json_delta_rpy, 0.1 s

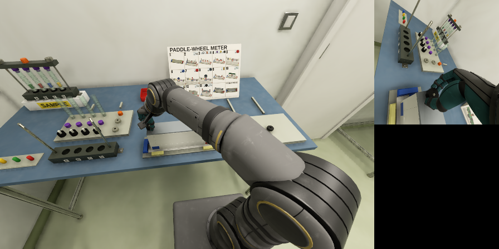R 388 250 139, 0 -1 -100, 76 65 -1, 22, tips 15 22 105, 20 56 106, 6 57 105. Base. Head -7 47. Camera 18 150 529, 68 -8 -73, -12 -99 0

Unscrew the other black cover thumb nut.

{"arm": {"position": {"x": 0.0, "y": -0.3, "z": -0.7}, "rotation": {"roll": 0.0, "pitch": -0.1, "yaw": 11.7}, "grip": 0.09}}
